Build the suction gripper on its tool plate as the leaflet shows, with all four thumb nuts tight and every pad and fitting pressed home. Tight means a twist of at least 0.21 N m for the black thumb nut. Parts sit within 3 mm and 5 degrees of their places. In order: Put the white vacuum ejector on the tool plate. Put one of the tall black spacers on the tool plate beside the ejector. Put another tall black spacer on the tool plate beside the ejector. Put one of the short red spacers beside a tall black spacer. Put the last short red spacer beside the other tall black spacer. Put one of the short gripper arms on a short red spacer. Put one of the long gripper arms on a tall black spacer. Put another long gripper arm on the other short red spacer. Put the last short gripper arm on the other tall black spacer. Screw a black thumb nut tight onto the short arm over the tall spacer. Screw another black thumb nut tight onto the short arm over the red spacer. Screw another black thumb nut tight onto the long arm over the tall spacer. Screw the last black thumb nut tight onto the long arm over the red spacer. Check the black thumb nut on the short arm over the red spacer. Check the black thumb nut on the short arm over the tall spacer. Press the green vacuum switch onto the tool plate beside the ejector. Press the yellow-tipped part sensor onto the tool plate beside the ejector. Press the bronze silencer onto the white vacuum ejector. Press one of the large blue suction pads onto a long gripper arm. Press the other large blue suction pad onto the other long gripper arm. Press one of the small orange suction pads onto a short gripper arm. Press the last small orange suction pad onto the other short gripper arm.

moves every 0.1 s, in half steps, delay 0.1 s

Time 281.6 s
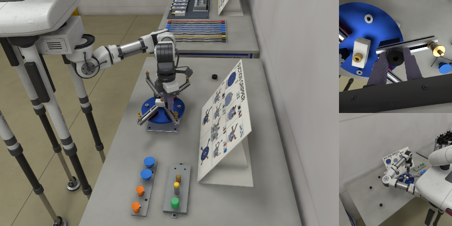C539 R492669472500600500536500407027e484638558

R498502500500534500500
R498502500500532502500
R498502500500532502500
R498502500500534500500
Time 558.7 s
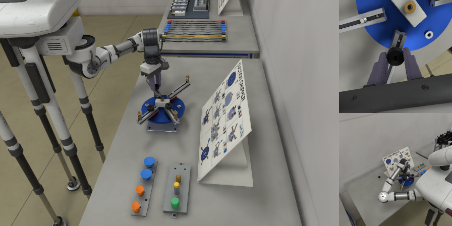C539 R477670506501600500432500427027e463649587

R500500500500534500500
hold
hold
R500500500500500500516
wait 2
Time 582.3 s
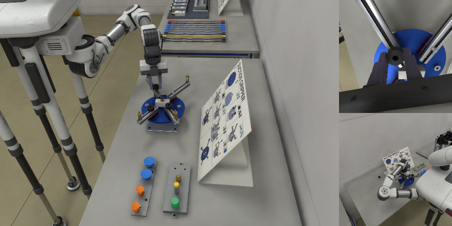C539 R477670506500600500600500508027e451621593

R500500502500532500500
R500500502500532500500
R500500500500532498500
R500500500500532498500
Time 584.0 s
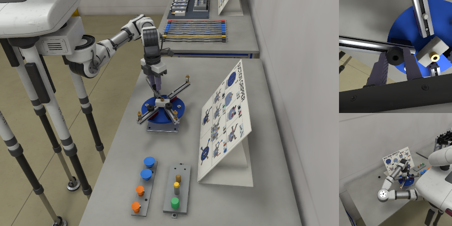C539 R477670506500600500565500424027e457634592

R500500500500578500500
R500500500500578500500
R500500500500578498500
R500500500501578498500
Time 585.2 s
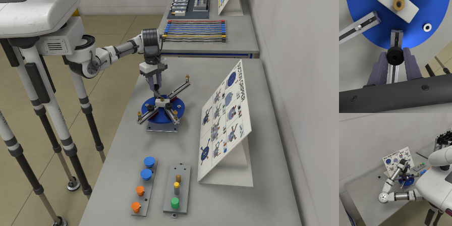C539 R477670507501600499420500440027e463652586

hold
hold
R500500500500500500515
hold
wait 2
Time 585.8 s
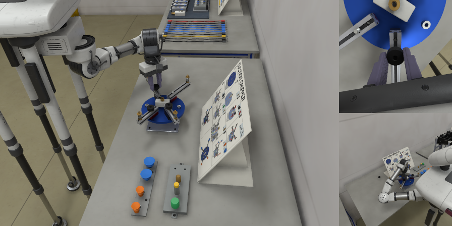C539 R477670507501600499418500443027e463653586

hold
hold
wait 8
R500500500500488500500
R500500500500468500500
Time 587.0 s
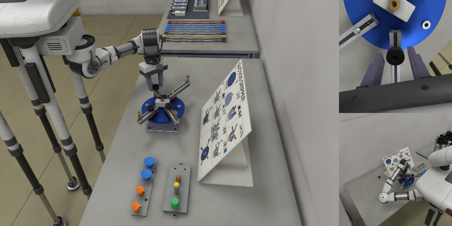C539 R477670507501600499418500443042e463652586

R500500500500452500500
R500500500500446500500
R502500500498446500500
R500500500498446500500
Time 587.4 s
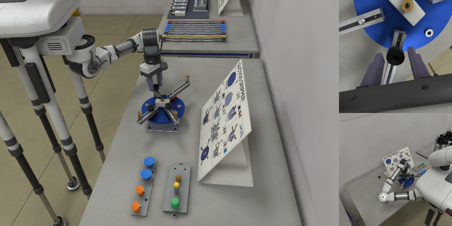C539 R477670507502600499438500422042e462650588

R500500500500446500500
R500500500500446500500
R502500500500446500500
R500500500498458500500
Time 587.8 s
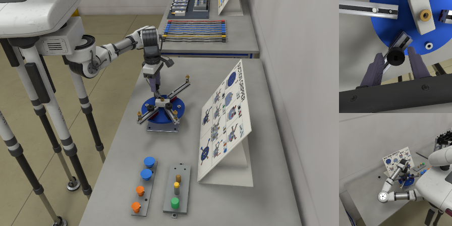C539 R477670507502600500472500404042e461645589

hold
hold
R500500498500500500500
hold
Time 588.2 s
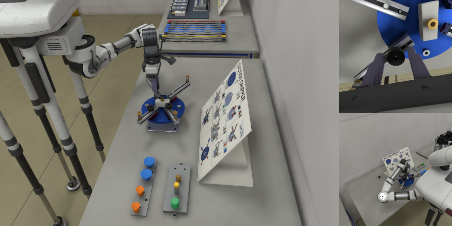C539 R477670507502600499490499400042e460644590

hold
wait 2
R500500500500500500460
R500500500500500500460
R500500500500500500460
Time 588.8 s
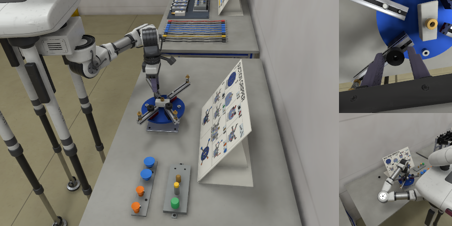C539 R477670506502600499491500400042e460644590

R500500500500500500466
hold
hold
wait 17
R500500500500504500500
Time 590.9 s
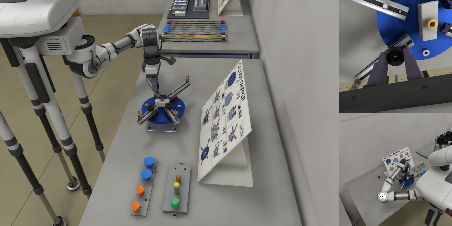C539 R477670506502600500491500400028e460643590

R500500500500512500500
R500500500500518500500
R500500500500520500500
R500500500500522500500
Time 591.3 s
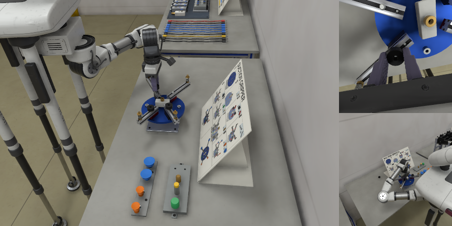C539 R477670506502600500482500402027e460644589

R500500500500522500500
R500500500500518500500
R500500500500514500500
R500500500500510500500
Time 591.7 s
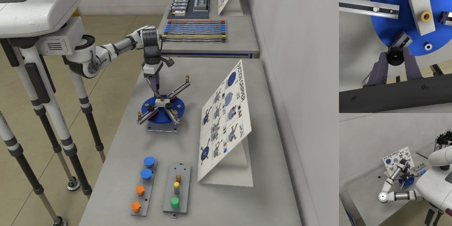C539 R477670506502600499470500405027e461646589

R500500500500508500500
R500500500500508500500
R500500500500508500500
R500500500500508500500
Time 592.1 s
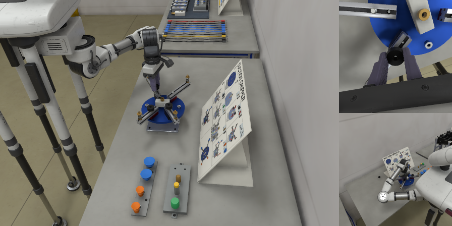C539 R477670506501600499464500407027e461646589

R500500500500508500500
R500500500500508500500
R500500500500498500500
hold
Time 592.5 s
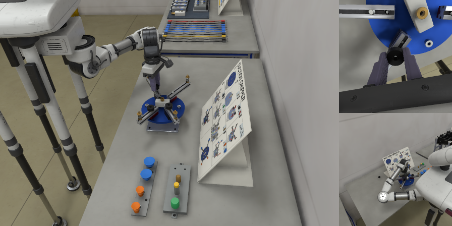C539 R477670506501600499461500408027e461647589

hold
hold
hold
R500500500500498500515
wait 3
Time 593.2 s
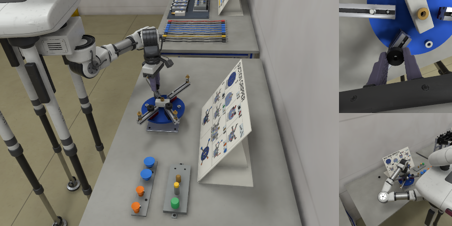C539 R477670506501600499463500407027e461647589

hold
hold
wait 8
R500502500500500502494e499490502
R500502500502500501460e495482503
